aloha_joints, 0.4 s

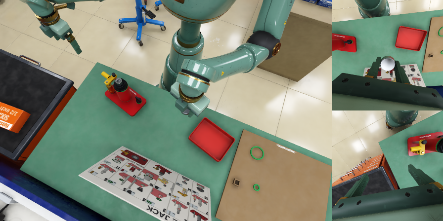R joints 28 -5 18 83 114 138 109, 460 -304 250, 0 0 -100, 0 100 0, 110. L joints 23 18 -19 96 83 -144 71, 426 240 267, 0 0 -100, 13 99 0, 37. Torso joints 659. Base. Camera 660 321 853, -30 -21 -93, -58 81 1
[0.401, 0.322, -0.335, 1.678, 1.448, -2.521, 1.244, 0.34, 0.482, -0.094, 0.320, 1.455, 1.989, 2.409, 1.904, 1.00, 0.659, 0.000, 0.000, 0.000]

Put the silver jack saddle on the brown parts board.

[0.397, 0.447, -0.221, 1.621, 1.464, -2.445, 1.137, 0.30, 0.482, -0.094, 0.319, 1.457, 1.988, 2.410, 1.904, 1.00, 0.659, 0.000, 0.000, 0.000]
